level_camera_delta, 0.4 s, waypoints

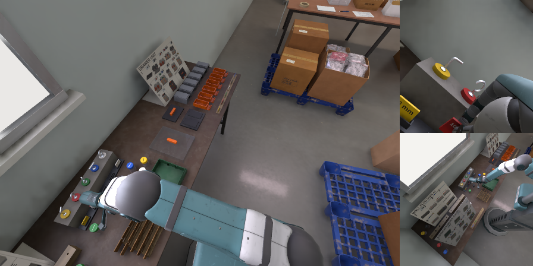R -478 830 208, -34 93 11, -89 -36 28, 0, tips 15 41 124, 16 55 125, 7 44 67. Base. Camera 910, 0 82 58, 100 0 0

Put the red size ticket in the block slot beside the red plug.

R498511500500500501501t501506498i501494498m500500501 B500500500
